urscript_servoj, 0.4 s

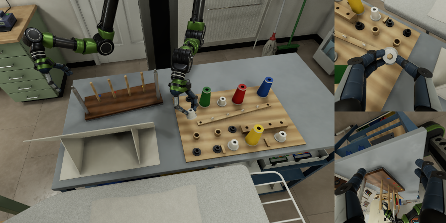R joints 70 21 103 46 -104 159, 346 -602 96, 14 39 -91, -94 33 0, 110, tips 0 -65 146, 12 62 147, -12 63 147. L joints -28 22 94 0 -60 124, 695 -20 102, 64 26 -72, 38 -92 0, 20, tips 0 19 144, 12 -19 146, -12 -18 146. Torso joints 597. Base. Camera 1207 -209 813, -59 10 -80, 21 98 -4
servoj([1.2158, 0.3588, 1.7992, 0.8095, -1.8160, 2.7709]) # right
rq_move(32) # right
set_thumb([0.000, -0.065, 0.146]) # right
set_index([0.012, 0.062, 0.147]) # right
set_middle([-0.012, 0.063, 0.147]) # right
servoj([-0.4832, 0.3869, 1.6433, 0.0059, -1.0439, 2.1604]) # left
rq_move(215) # left
set_thumb([0.000, 0.019, 0.144]) # left
set_index([0.012, -0.019, 0.146]) # left
set_middle([-0.012, -0.018, 0.146]) # left
set_torso([0.597])
set_base([0.000, 0.000, 0.0000])

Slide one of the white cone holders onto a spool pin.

servoj([1.2158, 0.3589, 1.7984, 0.8094, -1.8150, 2.7703]) # right
set_index([0.012, 0.063, 0.147]) # right
servoj([-0.5051, 0.2828, 1.9911, 0.0891, -1.3057, 2.0913]) # left
rq_move(245) # left
set_thumb([0.000, 0.014, 0.143]) # left
set_index([0.012, -0.014, 0.145]) # left
set_middle([-0.012, -0.016, 0.145]) # left
set_base([0.000, 0.000, 0.0002])
